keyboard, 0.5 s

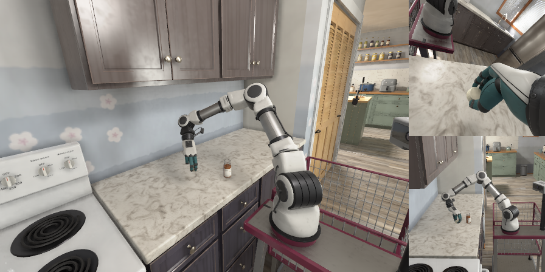R -76 428 848, 0 100 0, 12 0 -99, 29, tips 15 25 124, 25 69 125, 5 69 125, -10 42 56. Camera 531, -1 30 95, 100 4 0

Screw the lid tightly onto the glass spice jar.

> d77 r40 w30 q5 x15
